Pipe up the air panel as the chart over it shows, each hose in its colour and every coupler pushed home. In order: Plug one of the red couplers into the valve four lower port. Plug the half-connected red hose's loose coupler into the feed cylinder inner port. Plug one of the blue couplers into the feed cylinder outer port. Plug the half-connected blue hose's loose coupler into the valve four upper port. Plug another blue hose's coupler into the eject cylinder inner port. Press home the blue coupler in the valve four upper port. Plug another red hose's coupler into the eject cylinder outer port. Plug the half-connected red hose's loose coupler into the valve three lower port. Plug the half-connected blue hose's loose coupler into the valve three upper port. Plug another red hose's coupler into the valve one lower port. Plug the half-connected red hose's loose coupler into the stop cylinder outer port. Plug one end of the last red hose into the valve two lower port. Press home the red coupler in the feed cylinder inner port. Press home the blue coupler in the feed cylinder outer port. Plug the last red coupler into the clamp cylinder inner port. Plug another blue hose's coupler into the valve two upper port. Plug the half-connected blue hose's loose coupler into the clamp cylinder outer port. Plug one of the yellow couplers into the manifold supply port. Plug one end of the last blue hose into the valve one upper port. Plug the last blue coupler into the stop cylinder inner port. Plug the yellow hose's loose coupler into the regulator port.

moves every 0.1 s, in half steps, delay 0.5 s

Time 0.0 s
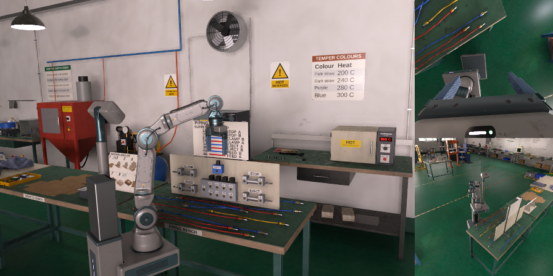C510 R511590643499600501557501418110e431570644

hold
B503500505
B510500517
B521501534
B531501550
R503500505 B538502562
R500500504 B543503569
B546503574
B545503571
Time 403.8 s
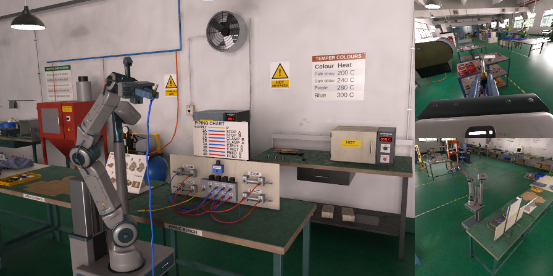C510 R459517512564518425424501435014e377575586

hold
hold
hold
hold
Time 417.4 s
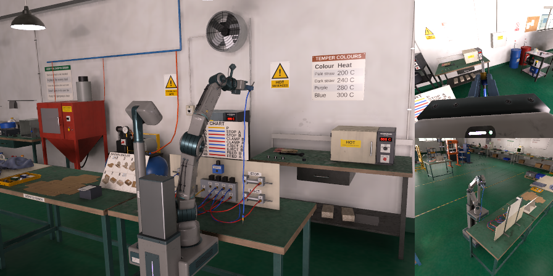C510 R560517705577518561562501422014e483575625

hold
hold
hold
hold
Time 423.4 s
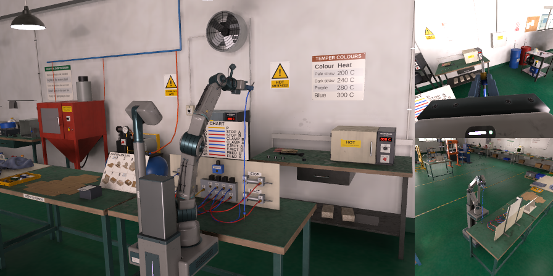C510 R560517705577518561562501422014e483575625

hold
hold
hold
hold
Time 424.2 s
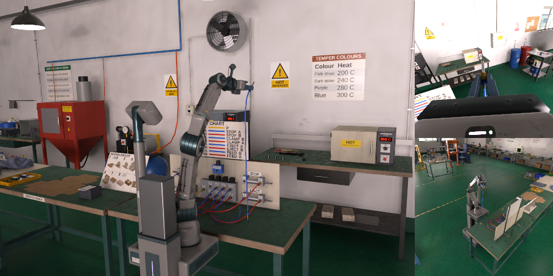C510 R560517705577518561562501422014e483575625

hold
hold
hold
hold
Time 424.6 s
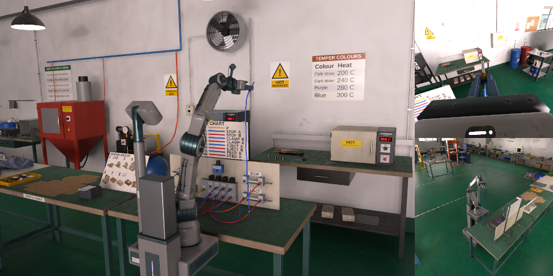C510 R560517705577518561562501422014e483575625

hold
hold
hold
hold
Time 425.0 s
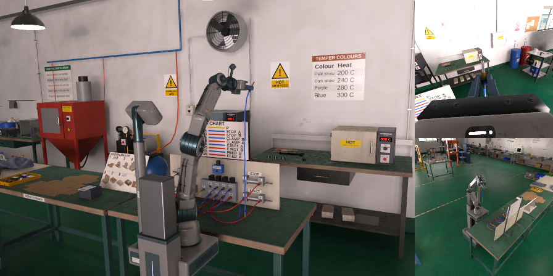C510 R560517705577518561562501422014e483575625

hold
hold
hold
hold
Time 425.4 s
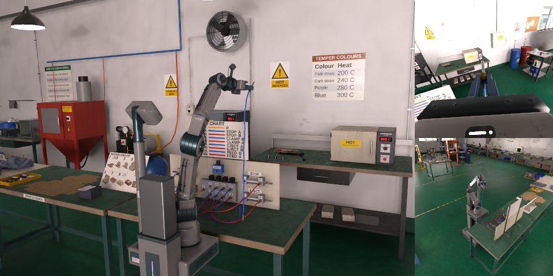C510 R560517705577518561562501422014e483575625

hold
hold
hold
hold
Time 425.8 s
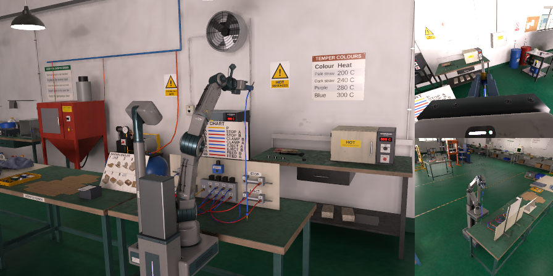C510 R560517705577518561562501422014e483575625

hold
R513500500
R530502501500498500500
R551506501500496500500
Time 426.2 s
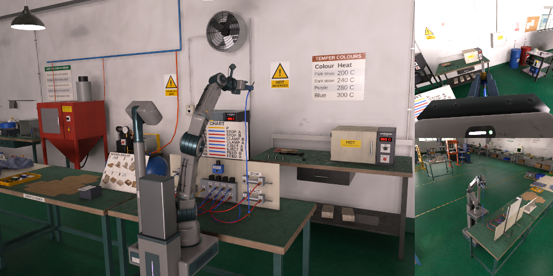C510 R560517705577518561562501422014e483575625

R568510502500494500500
R585512501500494500500
R596512502500494500500
R599514505500494500500e576516527
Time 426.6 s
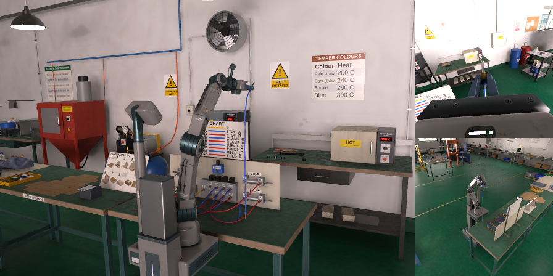C510 R561517705577518561562501422014e483575625

R596514505500492500500
R593516501500492500500
R591518501500492500500
R589528505499492498500
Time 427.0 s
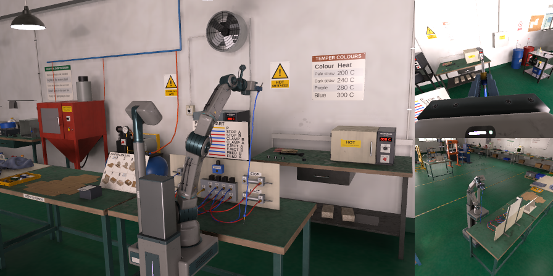C510 R574519705574518564565501424014e491576628

R586542508499492498500
R566562509498492501500
R534574513497490503500
R486572520492484507500
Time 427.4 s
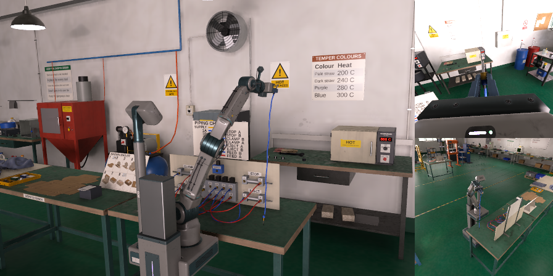C510 R595522706571518568569501428014e508580635

R445564528488480508500
R416550535485480510500
R405538537485480510500
R401528538485478510500
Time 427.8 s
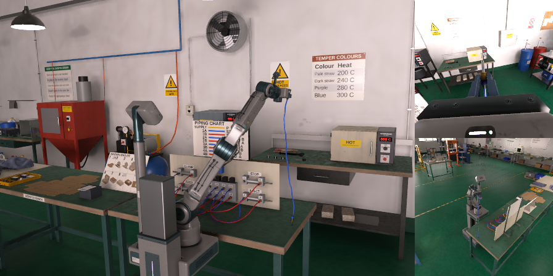C510 R612531708566519572574500433014e521586640

R401524538485480510500
R402522539482480510500e482490500
R403524541482482510500
R409530538482482507500
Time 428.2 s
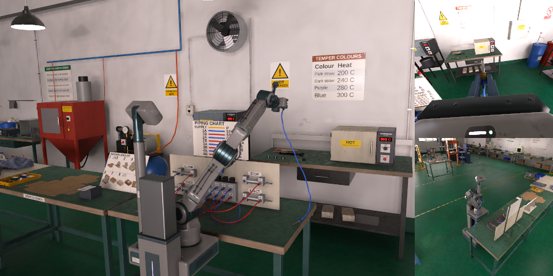C510 R604545713556527578581500442014e519588628

R410532533482484507500
R408536531482484507500
R408542534482486507500e486494499
R410546533482486507500
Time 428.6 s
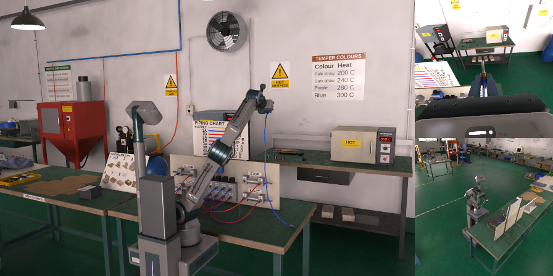C510 R583550721542540581589500454014e514586626

R412546533484486506500
R412546533484486506500
R413546530484488506500
R417550529483488504500
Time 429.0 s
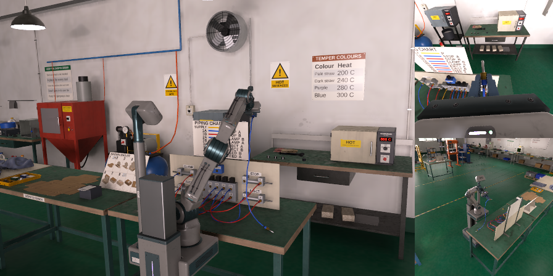C510 R564557728531552580593499465014e509583626

R418554528483488504500e492494509
R421556531485490505500
R424560531485492505500
R427564531487492503500
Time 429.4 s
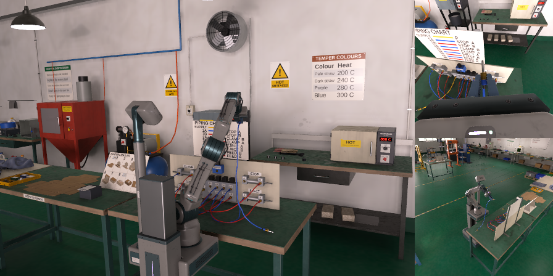C510 R546566735521562576597500474014e506582626

R431566530487492503500e493494514
R433566529489494502500
R433566529489496502500
R433570529489496502500
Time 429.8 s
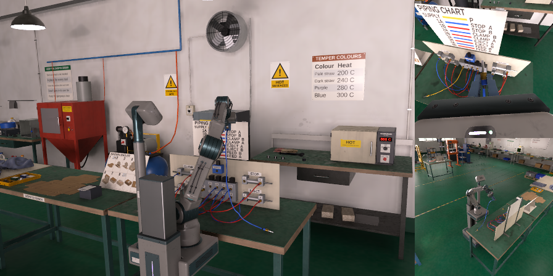C510 R529577741513571569598500481014e503580627

R437574531490496503500e487488525
R444574533491498502500
R445572534491500502500
R445574534491502502500
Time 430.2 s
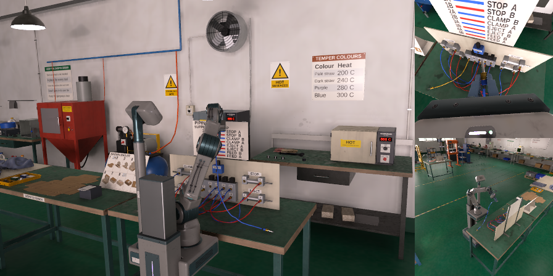C510 R514591748508577563599500486014e500578630

R448576531493504501500
R455578528494506500500e472488538
R461580525496508501500
R468584530496510501500
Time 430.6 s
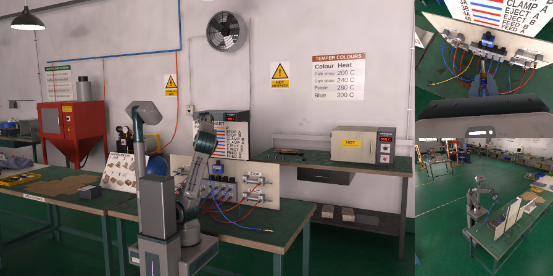C510 R501606754506582557599501488014e497576635

R472588535496512501500
R477592538498514501500
R484594537498514501500
R487592537498514501500
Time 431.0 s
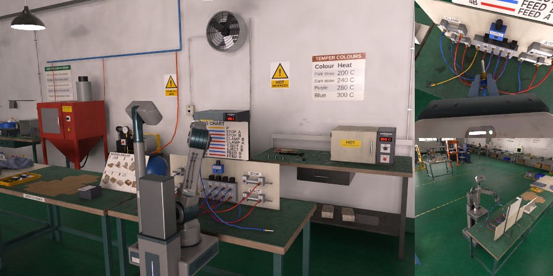C510 R490622761507585553599501485014e490572643

R488590542500516500500
R497586545500518500500
R509582550498518501500
R521578558498518501500
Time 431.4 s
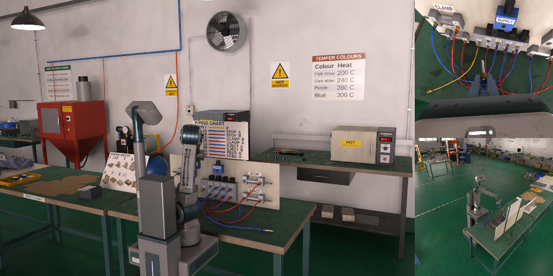C510 R484641768511586549597501477014e479570654

R529574565500518500500
R535566565500516500500
R538558565500512500500
R538544560500508500500
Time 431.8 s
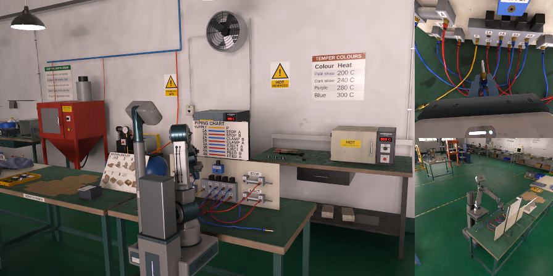C510 R482660777516587547594501466014e464571671

R533532548
R519514528500502500500
hold
R500498500
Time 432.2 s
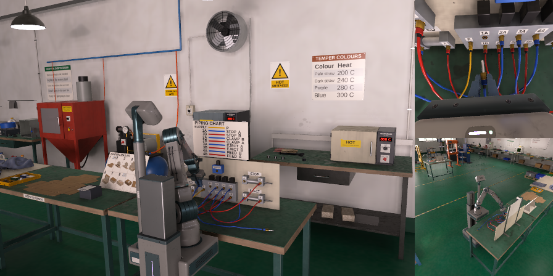C510 R487676790522587544589501454014e454578693

hold
hold
hold
R504504507
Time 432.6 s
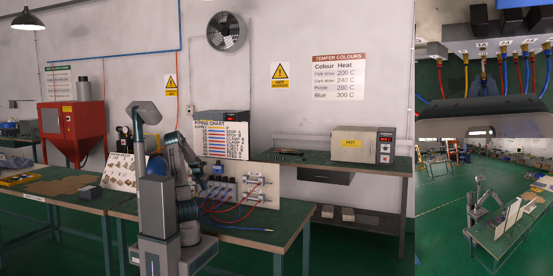C510 R494683800524587542587501450014e455585705

R507506515
R506506513
hold
hold
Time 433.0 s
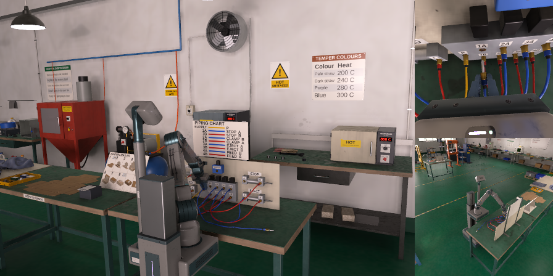C510 R494683800524587542587501450014e455585705

hold
hold
R507502505
R512504511500502500500
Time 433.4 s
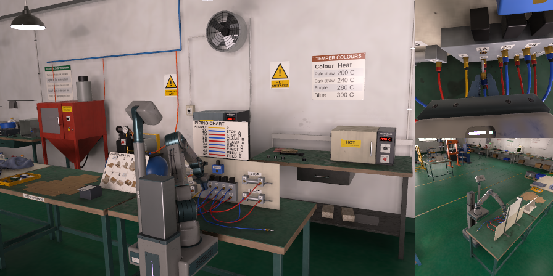C510 R494684802524588542587501450014e456586707

R510504512
R506502510
R505500506
R505500506
R502500506
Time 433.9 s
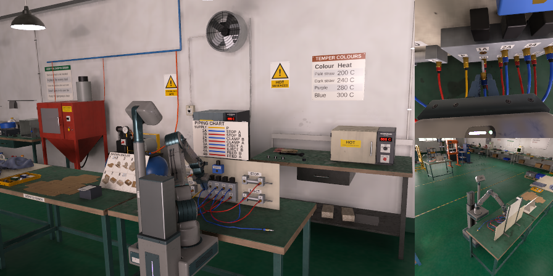C510 R495684802524587542587501450014e456586708

R501498504
R504498505
R505498506
R504500507
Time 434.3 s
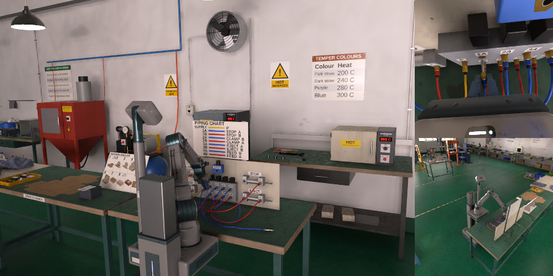C510 R497685804524587542586501449014e456588710

R504500507
R504500507
R504500507
R504500505
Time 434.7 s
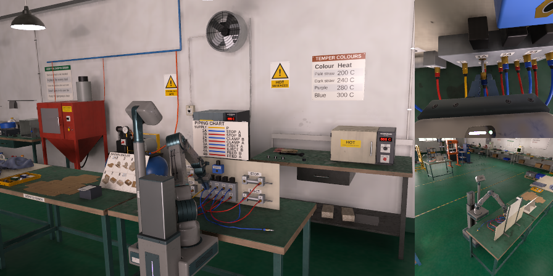C510 R497684806524587542586501449014e457588711

R501500502
hold
hold
R500502503
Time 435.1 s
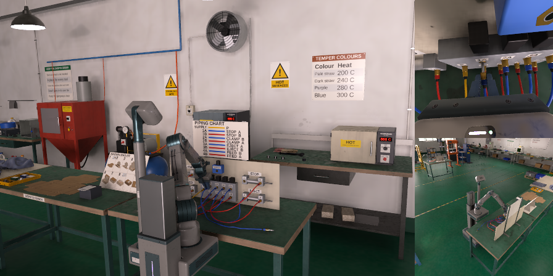C510 R498684807524587542586501449014e457589712

R502502506e497506508
R503502510
R505500512
R505502512
R505502512
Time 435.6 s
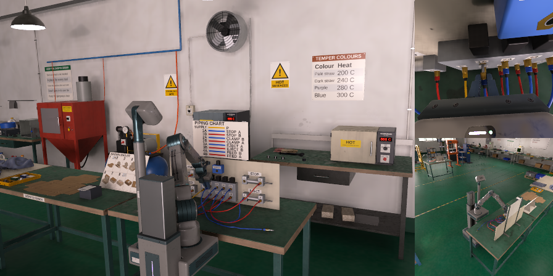C510 R499684808524587542586501449014e458589712

R505502512
R506502513
R505502512
hold
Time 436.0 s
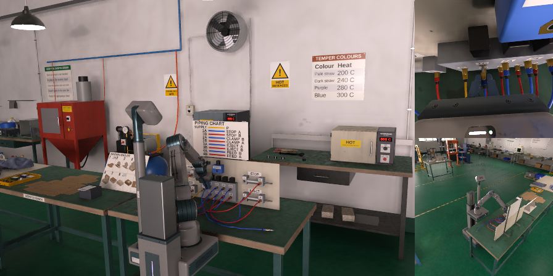C510 R499684809524588542586500449014e457590714

hold
R502504506503500500514
R501504502503500500510
R500504497
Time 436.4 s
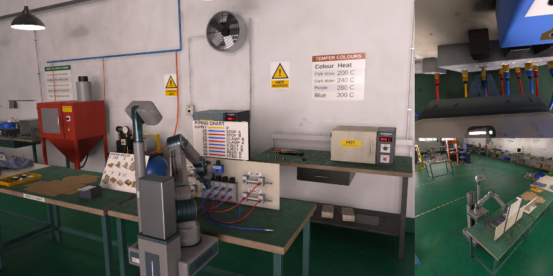C510 R500685810524588541586500449014e458591715

hold
hold
hold
R491498484502498499500
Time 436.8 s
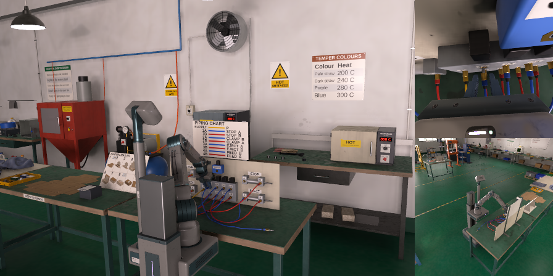C510 R500685810524588542586501449025e458591715

R482496470503498497494
R477498464
R478502469500500500492
R486502475
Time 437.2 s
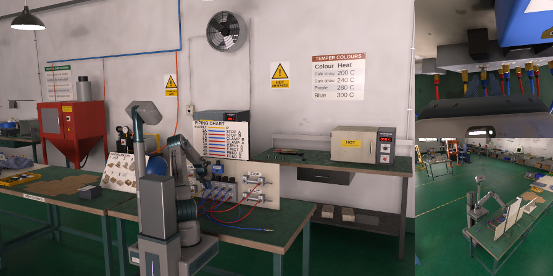C510 R500685810524588542586501449024e458590714

R491500484
hold
hold
hold
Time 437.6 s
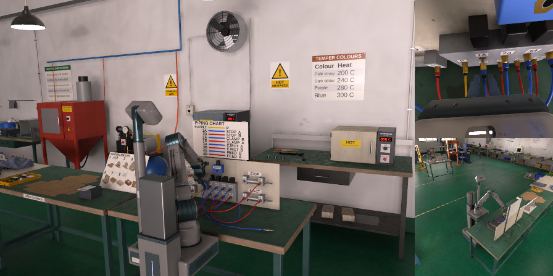C510 R496685804524587544587501450011e456588710

hold
R502500506
R505500512
R507500515
R507500515
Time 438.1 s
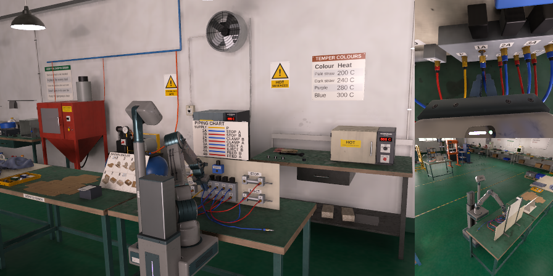C510 R495685801524587543587501450009e455586707

R509498516
R510498521
R514498522
R515498524
R515498521503498497500
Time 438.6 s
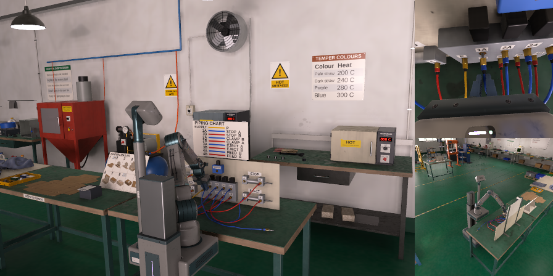C510 R495685803524587543586501450009e455587709

R513498518
R514498522
R515498524
R516498525
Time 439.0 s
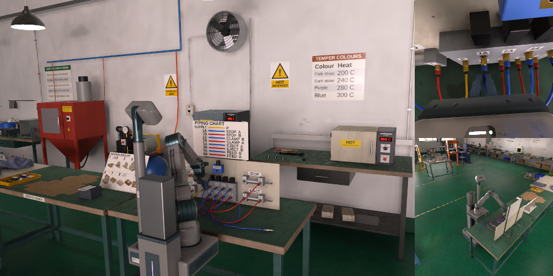C510 R496685805524588542586501450010e456588711

R516498525506500498500
hold
hold
R513498518
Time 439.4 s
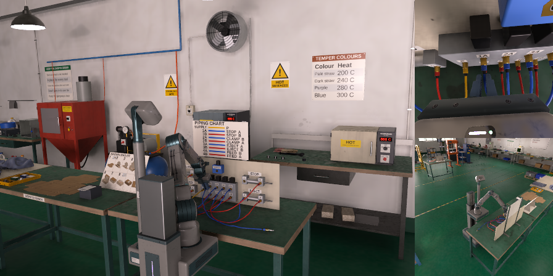C510 R497685806524588541587500450010e457589712

R509500511
R504500505
R499500498506500498491
R492500491
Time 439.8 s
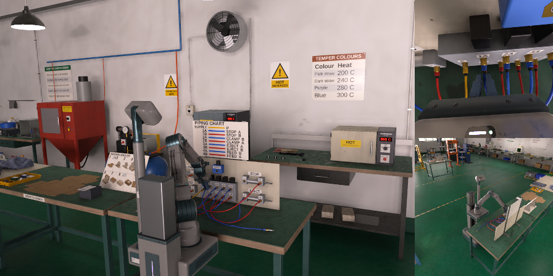C510 R497685806523589540587500450010e457589712

R495498494502498499500
R496500498
hold
R496498495
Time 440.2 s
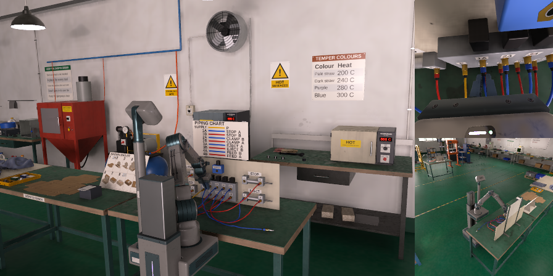C510 R498685806524587542586500450009e457589712

R495498494
R493498492
hold
R495500491
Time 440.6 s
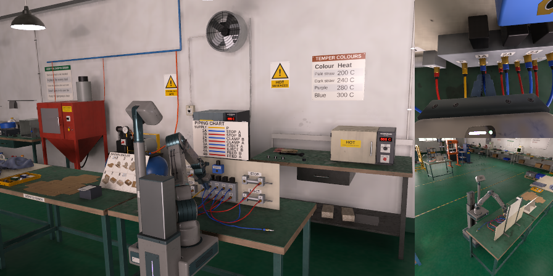C510 R497685806525587543587500450006e456588711

hold
hold
R495498494498500501521
R496498495
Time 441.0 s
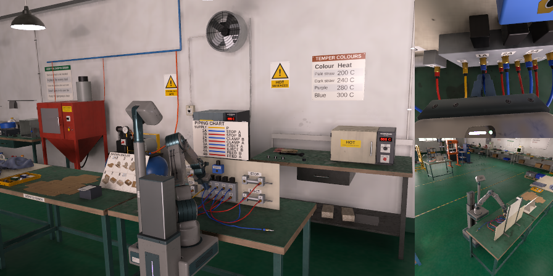C510 R497685805525586544587500450006e456588710

hold
hold
hold
R503498500
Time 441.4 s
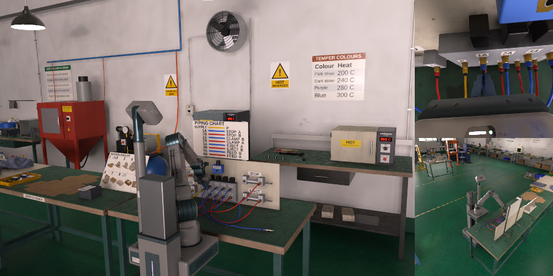C510 R497685805525586544587500450006e456588710

hold
hold
R499488496
R496472493
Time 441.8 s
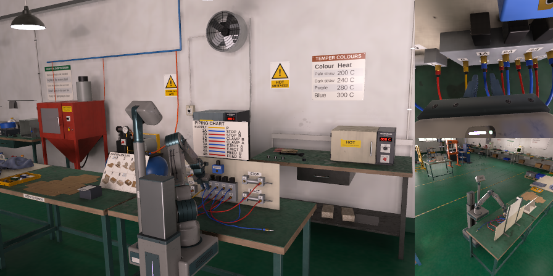C510 R496685805524587544587500450027e456587710

R494450487
R493434480500502500500
R495422467500504500500
R498418457498506501500
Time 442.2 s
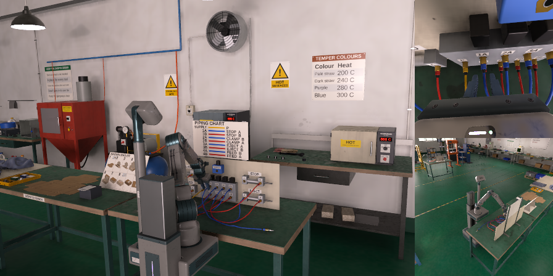C510 R496685805524587544587500450027e456587710

R500416448498508501500
R506418439500512500505
R524430429500516500500
R543446421499520498497
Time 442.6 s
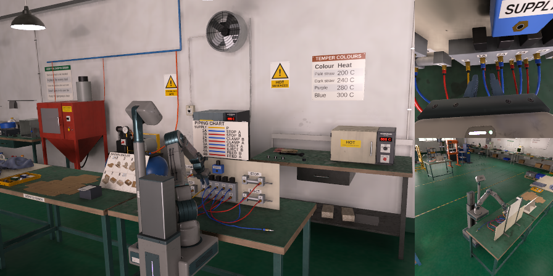C510 R495673801525587543586501450027e455584704

R557460419499524498500
R560470420500526500500
R566478420500528500500
R570484419499528498500
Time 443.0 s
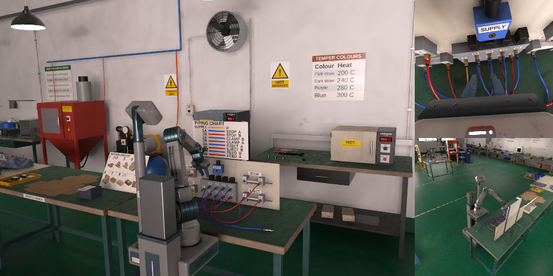C510 R496656790527587542583501444032e457576689

R572490418499528498500
R569494417500528500503e560498438
R569496417500528500500
R566496420498528501503
